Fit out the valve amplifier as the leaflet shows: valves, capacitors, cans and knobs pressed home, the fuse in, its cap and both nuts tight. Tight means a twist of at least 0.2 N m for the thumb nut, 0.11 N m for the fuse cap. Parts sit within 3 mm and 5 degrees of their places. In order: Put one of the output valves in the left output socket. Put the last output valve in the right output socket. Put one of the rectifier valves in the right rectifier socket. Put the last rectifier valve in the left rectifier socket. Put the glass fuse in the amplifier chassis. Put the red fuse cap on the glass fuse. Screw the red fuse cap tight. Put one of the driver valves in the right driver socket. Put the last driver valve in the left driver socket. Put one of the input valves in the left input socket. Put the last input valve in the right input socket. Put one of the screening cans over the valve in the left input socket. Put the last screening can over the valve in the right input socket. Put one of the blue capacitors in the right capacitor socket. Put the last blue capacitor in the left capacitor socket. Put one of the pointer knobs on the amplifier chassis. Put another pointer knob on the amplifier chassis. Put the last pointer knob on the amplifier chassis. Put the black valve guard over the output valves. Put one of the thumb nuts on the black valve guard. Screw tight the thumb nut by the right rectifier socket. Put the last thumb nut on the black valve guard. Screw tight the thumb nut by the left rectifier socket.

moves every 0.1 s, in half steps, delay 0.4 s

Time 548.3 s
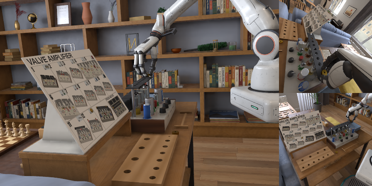C511 R508541605499600494411497454016t522548676i533586678m508586678r486559580l469559572e597436557

R501498499503548500500t501526490i498486495r500501499
R503498500503542500500
R503500500503536500500
R503500500504532498500
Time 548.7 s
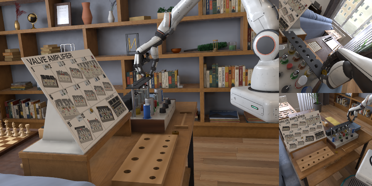C511 R507541606497600495400497500016t522549676i533586678m508586678r486560580l469560572e604429547

R501498501504528498500
R501498501501524499500
R501498501501524499500
R501500501501522499500
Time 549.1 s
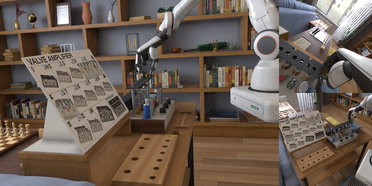C511 R506541606495600496406497533016t522549676i534586678m508586678r486561579l469560572e607426540

R501500501501520499500
R503498503501520499500
R503498503501520499500
R503500503501520499500
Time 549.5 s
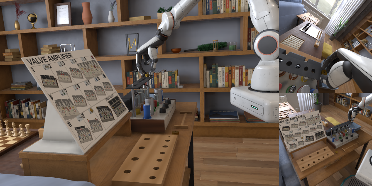C511 R506541607495600498415497552016t522549676i534586678m508585678r486561579l469560572e608425537

R503500503501520499500
R501500501501522499500
R503500503501526499500
R503500503500530497500
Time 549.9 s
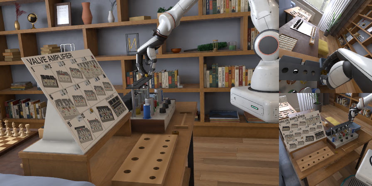C511 R506541607495600499424497565016t522548676i534586678m508585678r486561579l469560572e608425536

R503500503500536497500
R503500503501544499500t500526490
R503500503501554499500
R503498503501560499500
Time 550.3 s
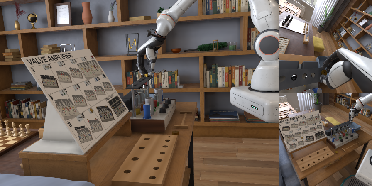C511 R506542607495600500436496577016t522548676i534586678m508585678r486561579l469560572e607425534

R503498503500562497500
R503498503500564497500
R504498504500564497500
R506498503500564497500
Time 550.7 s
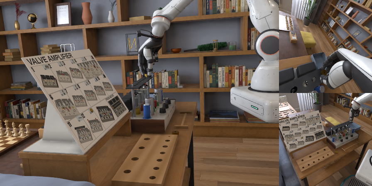C511 R506542608495600501465497594016t522548676i534585677m508585678r486561579l469560572e603426534

R504498501500564497500t501528490i498489496m500489495
R504498501500564497500
R506498503500562497500
R506498503497562497500
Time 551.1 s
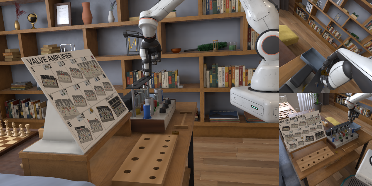C511 R506541609496600504512497599016t521547676i534584677m508584677r486561579l469560572e594430536

R506498503497564497500
R507498501499564499500
R506498500499562499500
R506498500499562499500
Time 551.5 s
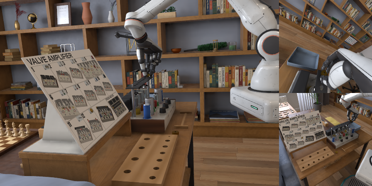C511 R507541610498600506557497582016t520547676i534584677m509584677r486561579l469560572e582437539

R507498501499564499500
R507498501497558500500t503528490
R506498500497544500500
R506498500497528500500
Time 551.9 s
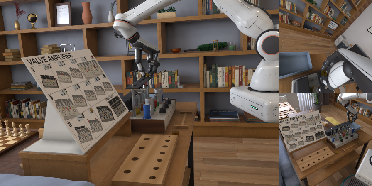C511 R509541610501600506589497546016t520547676i534584677m509584678r486561579l469560572e571447546

R506498500497514500500t505529490
hold
hold
Rt504523492i498492497m500491496
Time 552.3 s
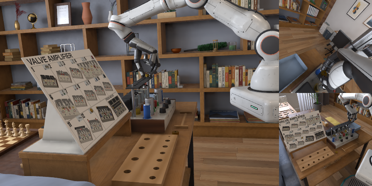C511 R510541610503600505600497507016t519547676i534583677m509584678r486561579l469560572e565457553

Rt501509498i499497499m500497499
Rt500499500i500501500m500501500
Rt500499500
Rt500499500i500502500m500502500
